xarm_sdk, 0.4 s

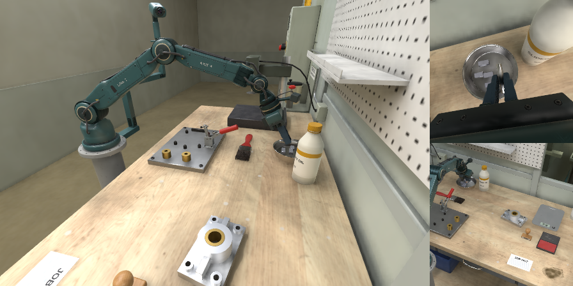R 710 116 90, 51 0 -86, 0 -100 0, 11. Camera 653 -563 413, -26 85 -47, 96 29 -2
arm.set_servo_cartesian([710.5, 116.5, 90.0, -179.7, -31.0, -0.1])
arm.set_gripper_position(84)

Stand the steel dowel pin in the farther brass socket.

arm.set_servo_cartesian([701.1, 112.5, 89.6, -180.1, -28.6, 0.0])
arm.set_gripper_position(0)
